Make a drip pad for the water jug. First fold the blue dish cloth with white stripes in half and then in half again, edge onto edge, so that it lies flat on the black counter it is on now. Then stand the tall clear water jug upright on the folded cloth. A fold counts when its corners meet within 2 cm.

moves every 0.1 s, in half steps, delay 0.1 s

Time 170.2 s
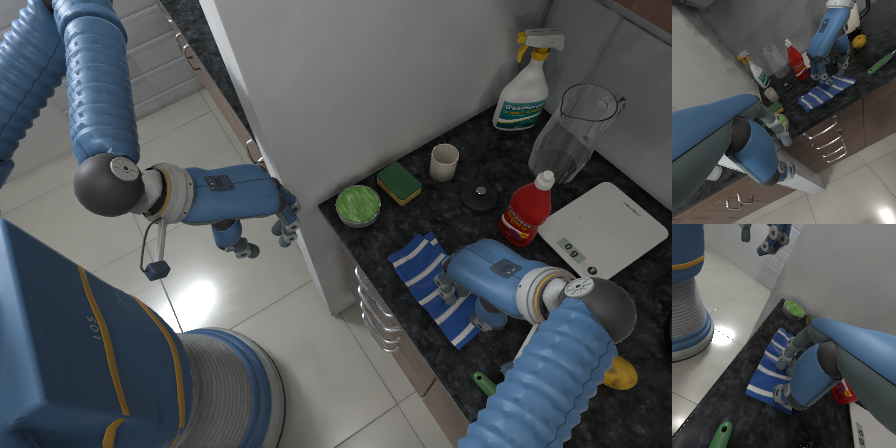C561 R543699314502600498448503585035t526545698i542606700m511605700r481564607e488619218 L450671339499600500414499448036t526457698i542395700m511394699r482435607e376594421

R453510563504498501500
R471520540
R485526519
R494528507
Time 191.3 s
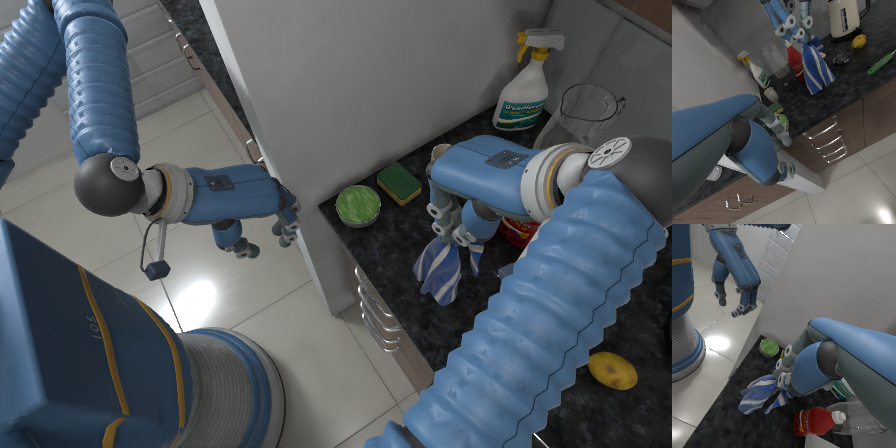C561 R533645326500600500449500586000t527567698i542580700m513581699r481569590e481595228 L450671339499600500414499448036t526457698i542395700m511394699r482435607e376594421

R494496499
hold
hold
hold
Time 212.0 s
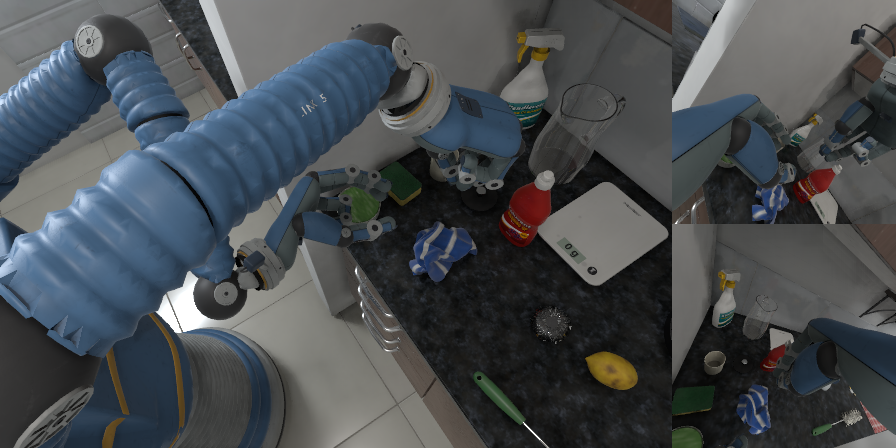C561 R538646353500600499599500510000t528570697i542584700m511582699r482567596e441553260 L504660347596526510510500401046t526461698i542390700m511389699r482435607e401598387

Rr500501500
Rt500511496m500495498r500500501
Rt501518493i497490496m499492496r500499500
Rt501519493i497489496r500500499
Rt501518493r500500498
hold
Rt501515494i497491496m499494496
hold
Rt501517494i497490496m500493496
Rt503526489i496485494m499488494r500501499
Rm499488494r500501498
Rt502521492i497487495m499490496r500501498
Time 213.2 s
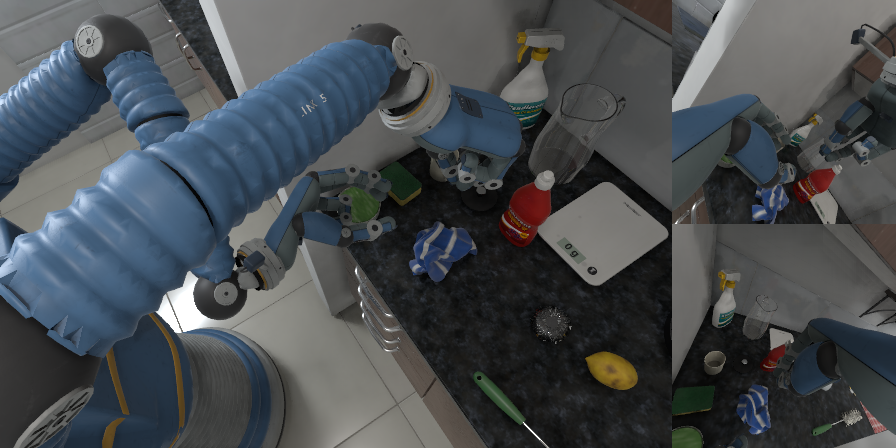C561 R538646353500600499599500510000t527571696i542584700m510581698r481567594e441553260 L504660347596526510510500401046t526461698i542390700m511389699r482435607e401598387

Rt502522491i497486495m500490495
Rt502520492i497487495m500491495
Rt501514495i497491497m500494497
Rt501513495m500495497r500499501
Rr500499502
Rt501512496i498492497r500499503
Rt501514495i498491496
Rm499494497
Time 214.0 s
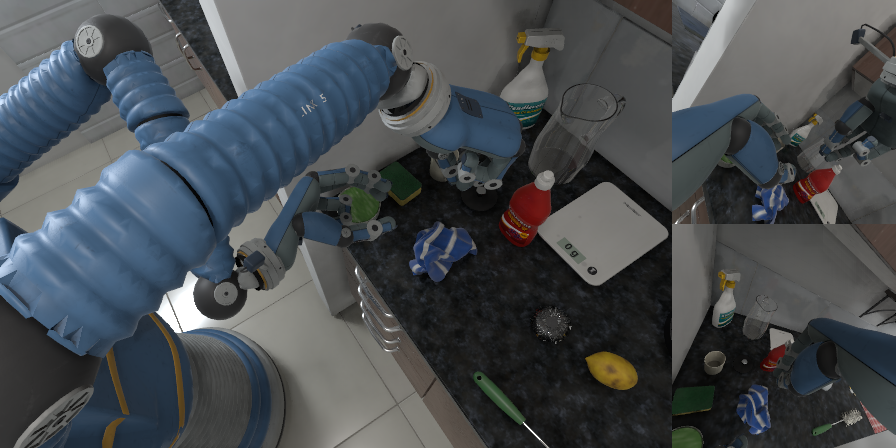C561 R538646353500600499599500510000t528570697i542584700m511582698r482567594e441553260 L504660347596526510510500401046t526461698i542390700m511389699r482435607e401598387

hold
Rt501517494i497489496m499493497
Rt501518493m500492496r500500499
Rt501517493
Rt501512495i498491496m500494497
Rt500511496i498491497
Rt501516494i497490496m499493496r500500501
Rt501520492i496488495m499491495r500501500
Rt501517494i497490496m499493496
Rt501519493i497488496m499492496r500500499
Rt502520492i497488495m499491495r500500499
Rt501515494i497490496m500493497
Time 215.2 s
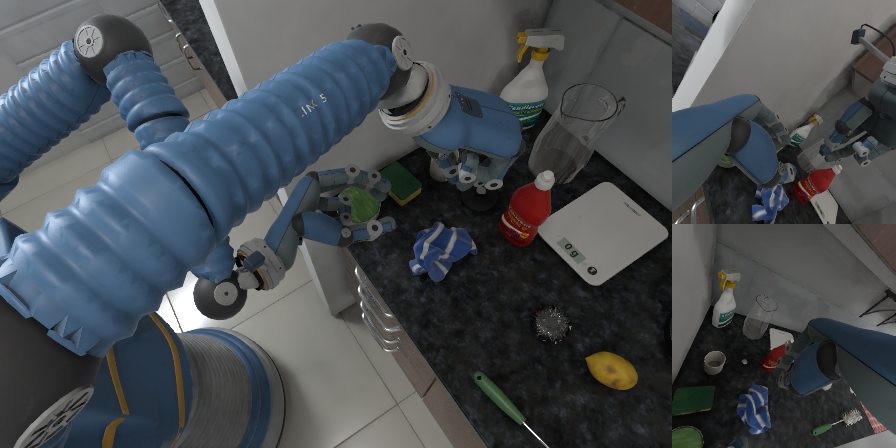C561 R538646353500600499599500510000t528571697i542584700m510582698r482567594e441553260 L504660347596526510510500401046t526461698i542390700m511389699r482435607e401598387

Rt501513495i498491496m500494497
Rt501516494i497489496m500493497r500500501
Rt501517494m499492496
Ri497489496
Rt501513495i498491496m499494497
Rt500509497i498492497m500496498
Rt500510496m500495498r500499501
Rt501515494i497490496m500493496
Rt501513495i498491496m500494497
Rt501515494i497489496m499493496
Rt501518493i497488496m499492496r500500499
Rt501520492i497488495m499491495r500501498
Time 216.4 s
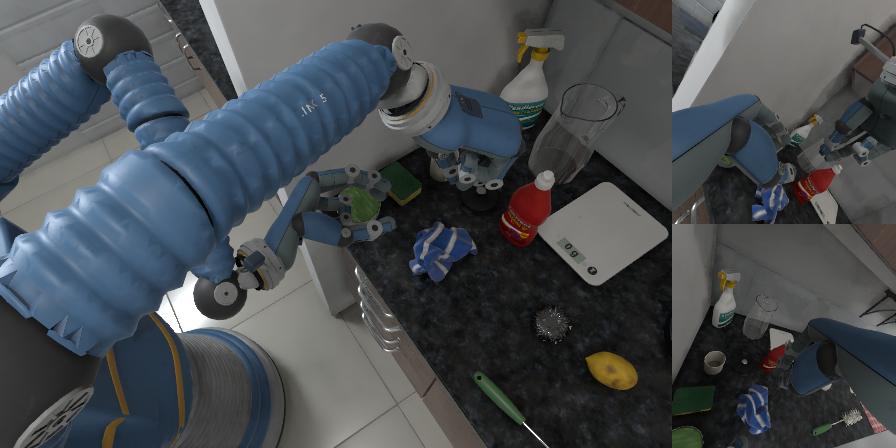C561 R538646353500600499599500510000t528571697i542585700m511582698r482566596e441553260 L504660347596526510510500401046t526461698i542390700m511389699r482435607e401598387

Rt501517493i497489495m500492496
Rt501516494i497490496m500493497
Rt501520492i497487495m499491495
Ri497487495
Rt501518493i497488496m499492496
Rt501519493m499491496
Rr500500499
Rt501514495i497491496m500494497r499500500
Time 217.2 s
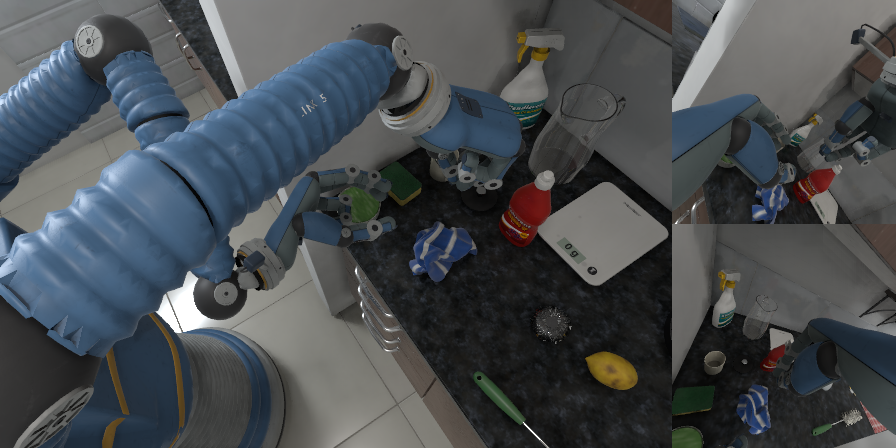C561 R538646353500600499599500510000t528571697i542584700m510581699r482567594e441553260 L504660347596526510510500401046t526461698i542390700m511389699r482435607e401598387

Rt500508497i498494497m500497498r500499501
Rt500506498i498494498m500497499r500499503
Rt500513495i498491497m499494497
Rt501517494i497489496m499492496r500500501
Rt500511496i498492497m500495497
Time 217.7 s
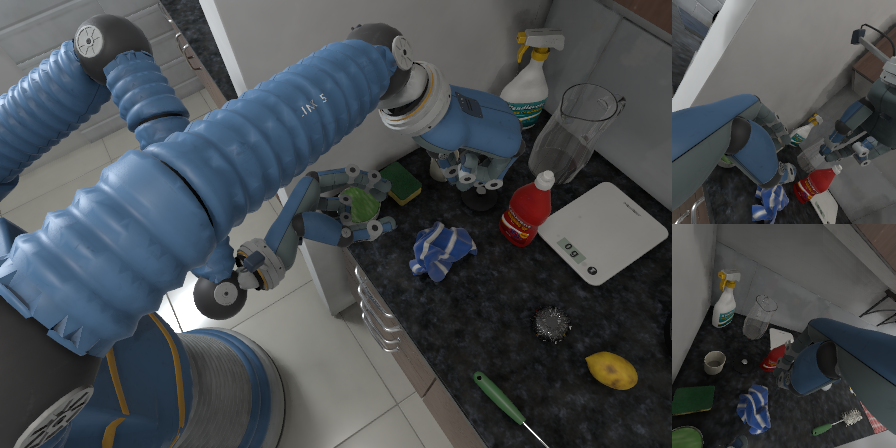C561 R538646353500600499599500510000t528570697i542585700m510582699r481566596e441553260 L504660347596526510510500401046t526461698i542390700m511389699r482435607e401598387

Rt500512496i497492497
Rt500509497i498493497m500496498 Li500499500m500499500
R507498473512500501500t500503498i499497498m500501499r500500502e524506463 L501506496499500506500e500496492
R521502433526502502500t499487500i502515502m500513500r500499506e530492406 L506520491499500514500e501484478
R533502393541504502500t499474501i500520500m501524501r500499509e535484354 L510532484497500522500e503484472
R539504370549504504500i500519500m500521502r500499508 L512538478498500526500
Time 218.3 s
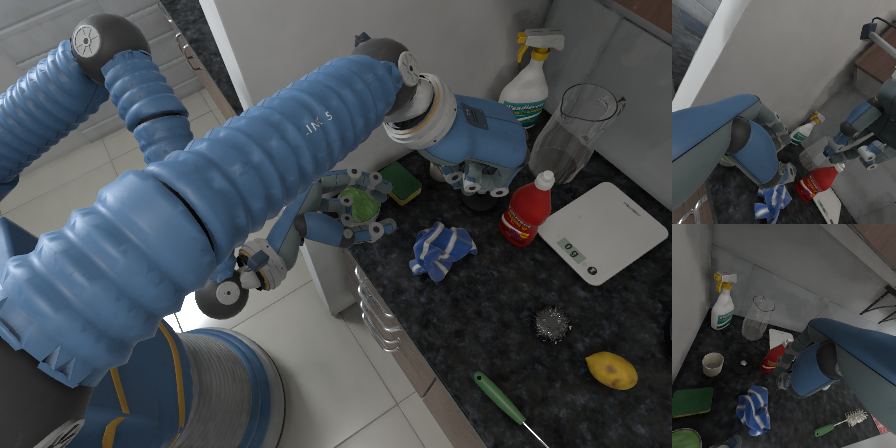C561 R540646349500600506600499510000t528566696i543592701m511589698r481566600e442552255 L505662347595530510510500401047t526461698i542389700m511389699r482435607e401596386

R538502365550504504500t499479501i499515499m500517501r500499505 L510542478497500530500
R537506369550504504500i499508499 L509544482497500530500
R534512374549504504500i499504500e532526331 L510544484497500530500
R526520379549504504500e530538339 L510542486497502530500
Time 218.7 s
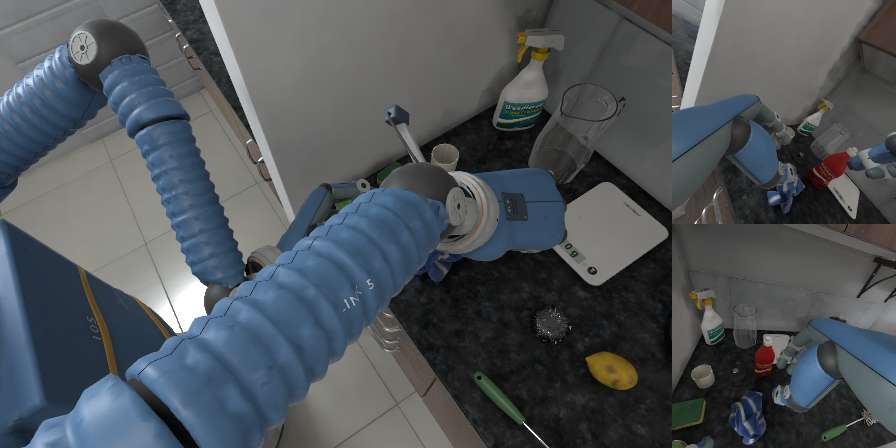C561 R547647329499594533600498508044t526540698i542610700m511610699r481565606e444549227 L507670343589544510511500401047t526461698i542389700m511389699r482435607e401596382

R520532381547504503500e528544348 L512540484497502530500
R510544385546504505500 L510540484497502528500
R498556392546504505500 L511540482495500528500
R490566399546506505500 L510542484495500528500
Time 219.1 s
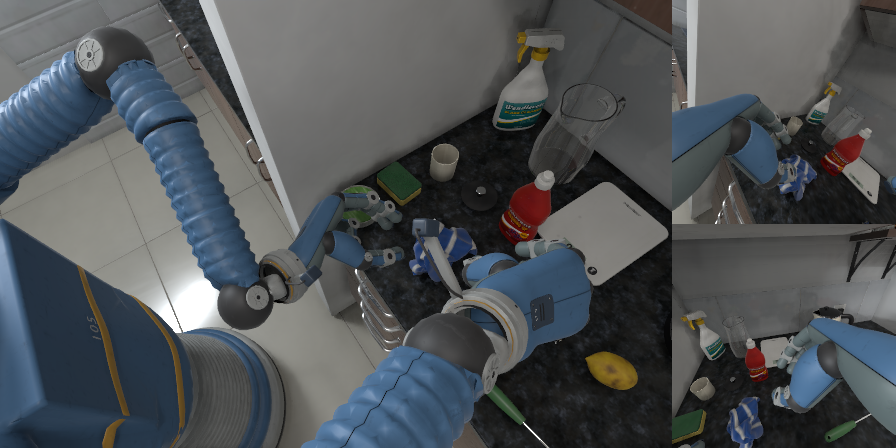C561 R550651312498582557600498506046t526539698i541610700m511611700r481565606e446553202 L508678341581559509510500401047t526461698i542389700m511389699r482435607e403598380

R483574403548506506500 L511542482495500528500
R482574407546506505500 L510542484497502528500
R484578407546504505500 L513542483497502528500
R486582408546504505500e553618381 L515544483497502528500
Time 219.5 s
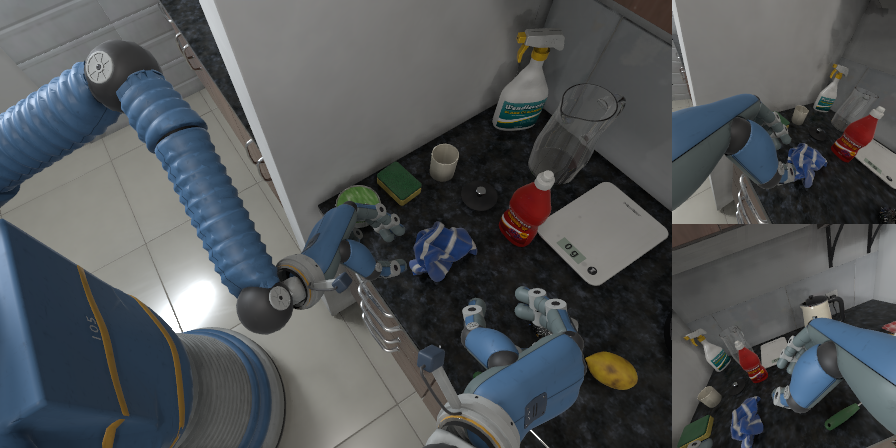C561 R549662297499564577600498503046t526539698i541610700m511611700r481565606e447557190 L510686338570571507511500401047t526461698i542389700m511389699r482435607e405601377

R487568427538502505500e544604406 L512534484497500522500
R490542456e532570448
Re520538478
L495498503500502500500
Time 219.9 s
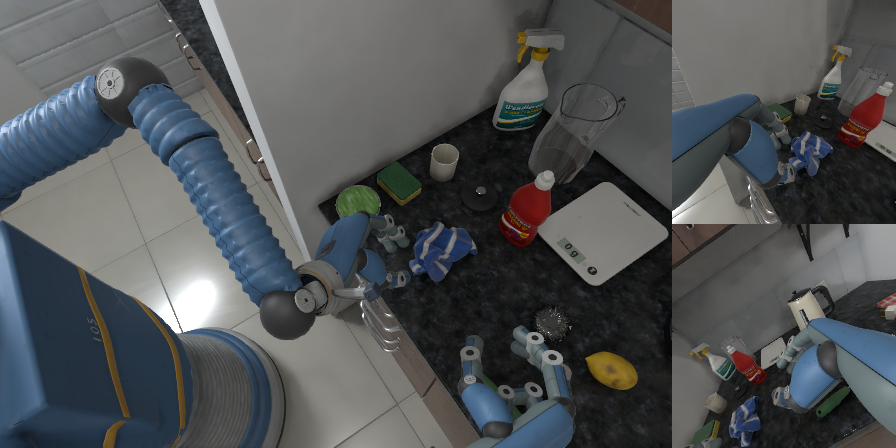C561 R548671286499547588600500501046t526539698i541610700m511611700r481565606e452571174 L512692335561579507511500401047t526461698i542389700m511389699r482435607e408606374

L495496503
hold
R498498500 L500502498
L504520499
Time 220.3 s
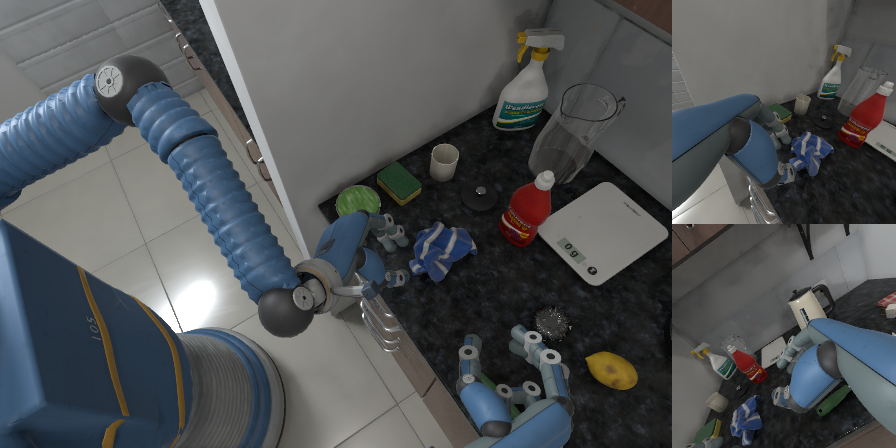C561 R548671286499547588600500501046t526539698i541610700m511611700r481565606e452572174 L511692336561579506510500401047t526461698i542389700m511389699r482435607e408605374

L510536502
R496496501 L516550504
L519550505
L522542503
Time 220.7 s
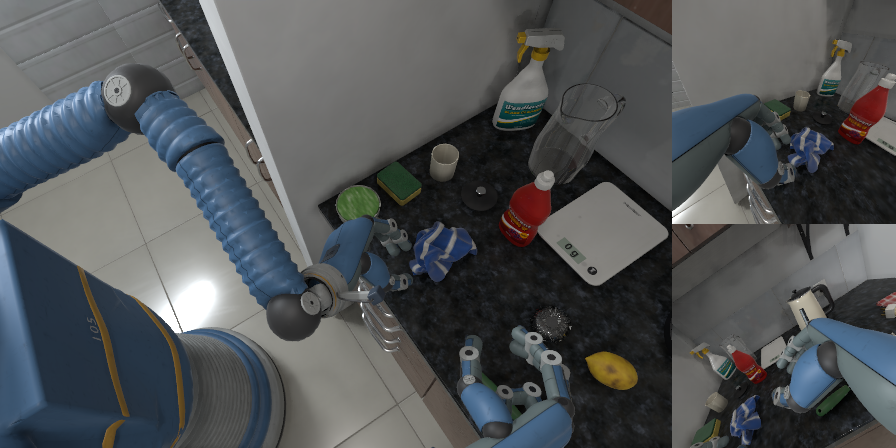C561 R548671286499547588600500501046t526539698i541610700m511611700r481565606e452572173 L514698336561579506510500401047t526461698i542389700m511389699r482435607e409609373

L524530504
L526516504
L525510506
hold
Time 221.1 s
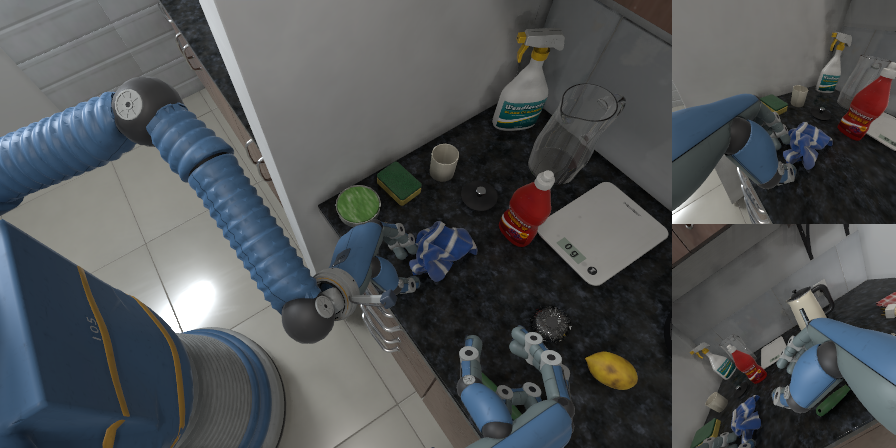C561 R548671286499547588600500501046t526539698i541610700m511611700r481565606e452572173 L518703336561579506511500401046t526461698i542389700m511389699r482435607e411613370

L510504502
hold
Lm500497502
hold
Lm499496503
Lt500498500i500503499m499498502
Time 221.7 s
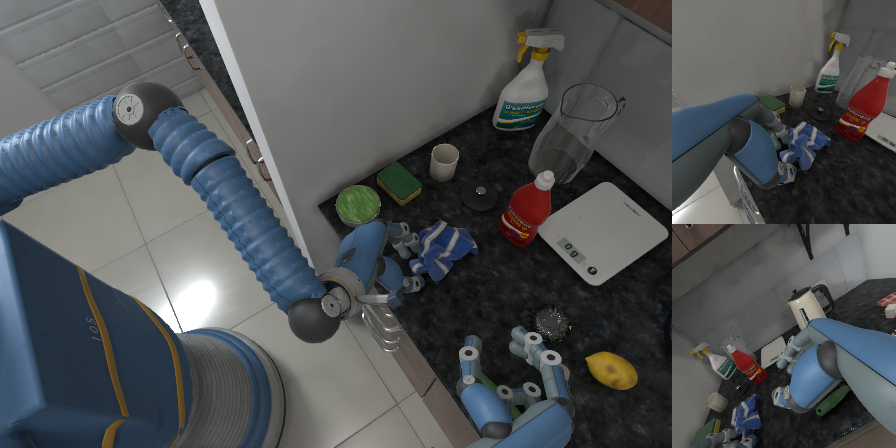C561 R548671286499547588600500501046t526539698i541610700m511611700r481565606e452572173 L520703337561579507511501401046t526461698i542389700m511390699r482435607e411614369

Lt500495500i500506499m500503501
Li500506500
Lt500496500m500504501
Lt500496500i500504500m500504501
Lt500496500i500505500
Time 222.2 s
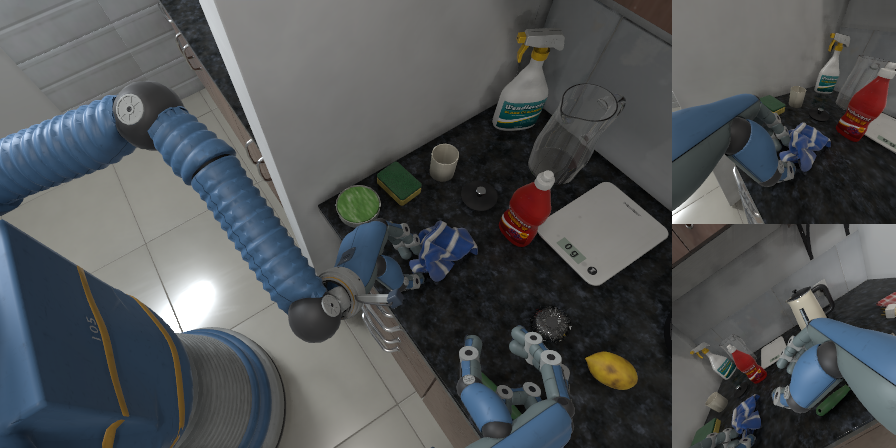C561 R548671286499547588600500501046t526539698i541610700m511611700r481565606e452572173 L520703337561579507511501401036t526456698i542395700m511393699r482435607e411614369

Lt500496500i500505500m500504500
Lt500496500i500505500m499505500
Lt500496500i500505500
Lt500496500i500505500m499505500
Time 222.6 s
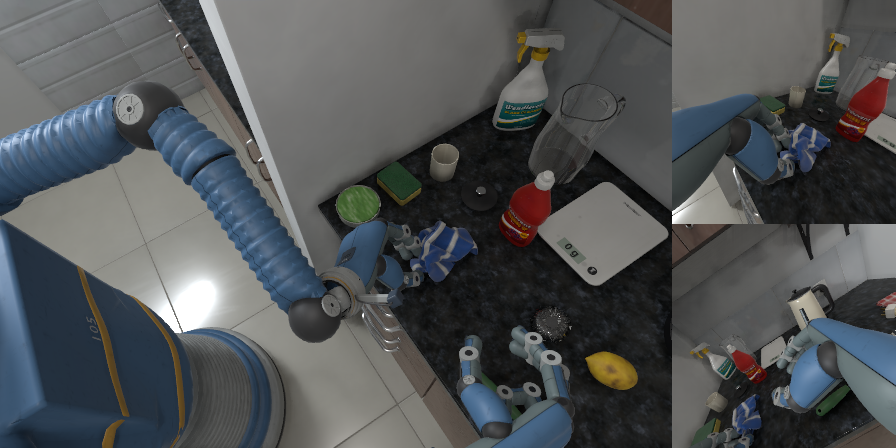C561 R548671286499547588600500501046t526539698i541610700m511611700r481565606e452572173 L520703337561579507511501401027t527451698i542401700m512396699r482435607e411614369

Lt500496500i500505500m500505500
Lt500496500i500505500m500505500
Lt500496500i500505500m500505500
Lt499496500i500506500m499505500
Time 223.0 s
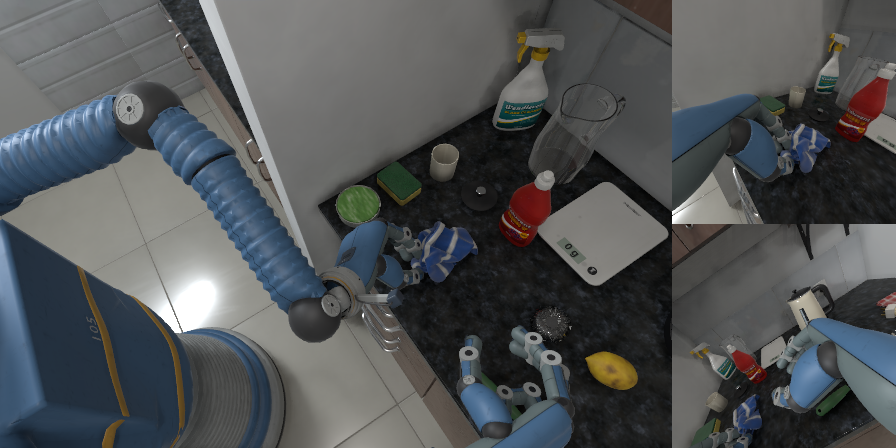C561 R548671286499547588600500501046t526539698i541610700m511611700r481565606e452572173 L520703337561579507511501401018t527446698i542407700m512399700r482435607e411614369

Lt499496500i500506500m499506500
Lt500496500i500506500m499506500
Lt500496500i500506499m499506499
Lt500496500i500506499m500507499
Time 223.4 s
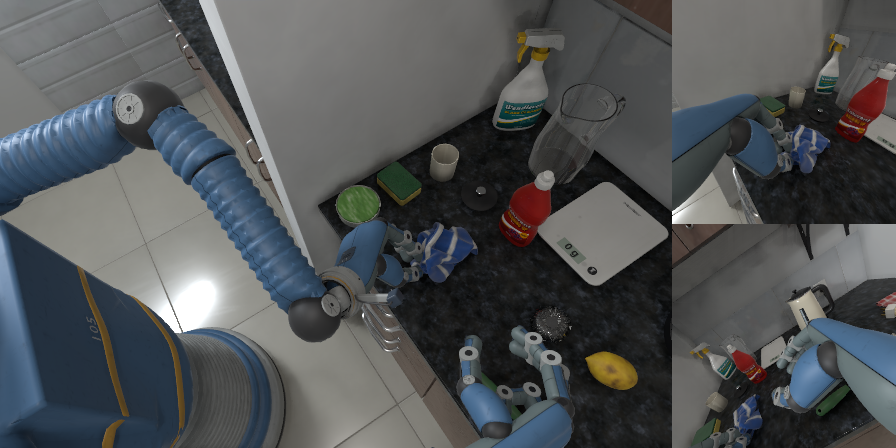C561 R548671286499547588600500501046t526539698i541610700m511611700r481565606e452572173 L520703338561579507511501401008t526442698i542414700m512402700r482435607e411614369

Lt500496500i500505500
Lt500496500m500506500
Lt500495500m499505500
Lt500494500m499506500
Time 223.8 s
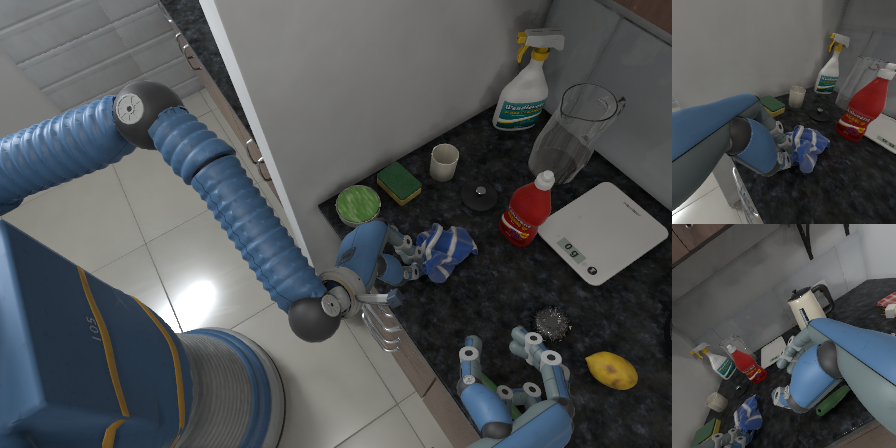C561 R548671286499547588600500501046t526539698i541610700m511611700r481565606e452572173 L520703337561579507511501401001t526439698i542418701m512406700r482435607e411614369

Lt500493499m499507499
L497502495t500495499
L497500495t501498499m500507499
Lm500506500
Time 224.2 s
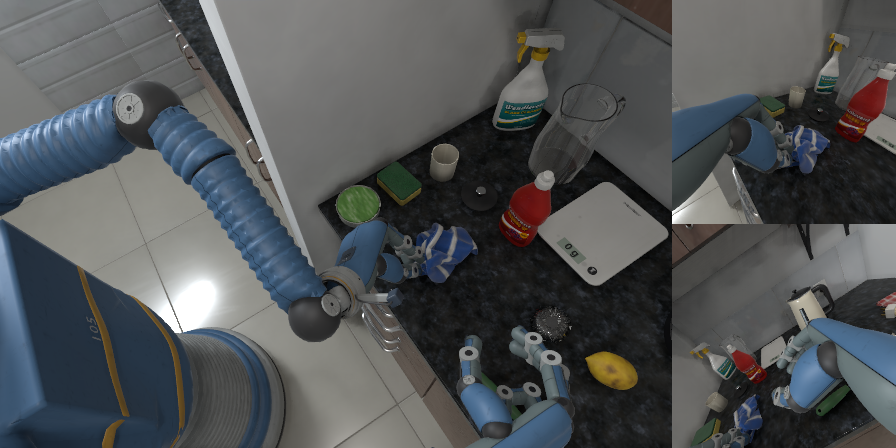C561 R548671286499547588600500501046t526539698i541610700m511611700r481565606e452572173 L520703337561579507510501401000t525436699i543417701m511411700r482435607e411614369

Lm500505500
Lm499506500
Lt501495499i499504499m499502499
Lt502482494i497509496m499507496r500500497
